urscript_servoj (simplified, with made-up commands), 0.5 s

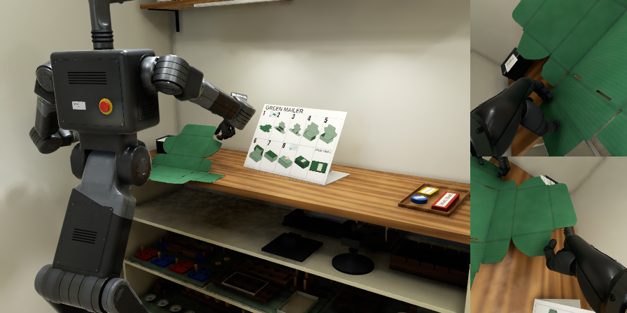R joints 58 22 -53 58 68 -63 -29, 604 -134 918, -3 -6 -100, 62 78 -7, 2, tips 36 80 83, 11 153 80, 6 40 64, -10 38 59, -22 37 54. L joints 18 36 -25 93 38 -58 0, 489 263 837, 2 3 -100, -93 37 0, 50, tips 14 -13 124, 23 -76 125, 6 -79 125, -10 -40 66, -22 -39 60. Torso joints 391. Base. Camera -1189 -927 1367, 89 37 -25, 38 -92 -3
right: servoj([1.0172, 0.3774, -0.9282, 1.0096, 1.1826, -1.0923, -0.5129])
right: rq_move(251)
right: set_thumb([0.036, 0.080, 0.083])
right: set_index([0.011, 0.153, 0.080])
right: set_middle([0.006, 0.040, 0.064])
right: set_ring([-0.010, 0.038, 0.059])
right: set_little([-0.022, 0.037, 0.054])
left: servoj([0.3141, 0.6301, -0.4331, 1.6178, 0.6624, -1.0038, -0.0064])
left: rq_move(123)
left: set_thumb([0.014, -0.013, 0.124])
left: set_index([0.023, -0.076, 0.125])
left: set_middle([0.006, -0.079, 0.125])
left: set_ring([-0.010, -0.040, 0.066])
left: set_little([-0.022, -0.039, 0.060])
set_torso([0.391])
set_base([0.000, 0.000, 0.0000])

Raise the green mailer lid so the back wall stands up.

right: servoj([1.0202, 0.3728, -0.9283, 1.0005, 1.1839, -1.0927, -0.5174])
right: rq_move(255)
right: set_thumb([0.037, 0.083, 0.085])
right: set_index([0.021, 0.146, 0.094])
left: servoj([0.3007, 0.6173, -0.4448, 1.5838, 0.6475, -0.9767, -0.0156])
left: set_thumb([0.016, -0.019, 0.125])
left: set_index([0.024, -0.088, 0.126])
left: set_little([-0.021, -0.039, 0.060])
set_base([0.000, 0.000, -0.0003])
